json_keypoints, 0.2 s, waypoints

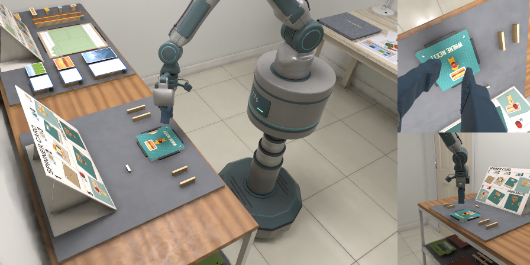R 620 52 127, 18 28 -94, 52 79 33, 40. Base. Camera 940 913 933, -35 -64 -68, -91 42 7
{"arm": {"points": [597.9, 18.3, 239.7, 604.3, 28.3, 116.6, 635.3, 75.6, 136.7]}, "base": [0.0, 0.0, 0.000]}

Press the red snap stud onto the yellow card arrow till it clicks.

{"done": true}
